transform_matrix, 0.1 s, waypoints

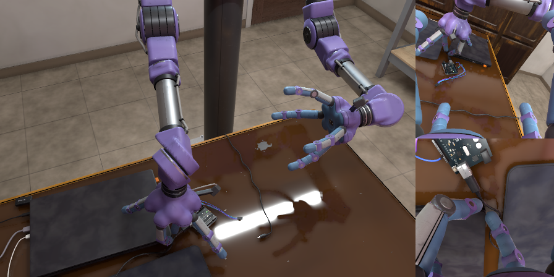R 789 -321 33, 8 -12 -99, 80 -59 14, 12, tips 0 -19 179, 146 0 158, 1 13 180, -141 0 162. L 660 30 225, 2 -100 -7, -38 -7 92, 195, tips 0 110 179, 110 0 179, 0 -109 179, -110 0 179. Camera 1271 -327 904, -67 14 -73, 20 98 1
right matrix: 0.600 0.795 0.085 0.789 0.799 -0.590 -0.117 -0.321 -0.043 0.138 -0.989 0.033; gripper: 0.012; thumb: 0.000 -0.019 0.179; index: 0.146 0.000 0.158; middle: 0.001 0.013 0.180; ring: -0.141 0.000 0.162
left matrix: 0.926 -0.377 0.021 0.660 -0.008 -0.074 -0.997 0.030 0.377 0.923 -0.072 0.225; gripper: 0.195; thumb: 0.000 0.110 0.179; index: 0.110 0.000 0.179; middle: 0.000 -0.109 0.179; ring: -0.110 0.000 0.179

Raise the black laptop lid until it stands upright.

right matrix: 0.600 0.796 0.079 0.789 0.798 -0.590 -0.122 -0.322 -0.051 0.136 -0.989 0.036; gripper: 0.000; thumb: 0.000 -0.011 0.175; index: 0.141 0.000 0.162; middle: 0.000 0.002 0.173; ring: -0.142 0.000 0.161
left matrix: 0.927 -0.374 0.035 0.659 0.006 -0.078 -0.997 0.030 0.376 0.924 -0.070 0.226; middle: 0.000 -0.110 0.179
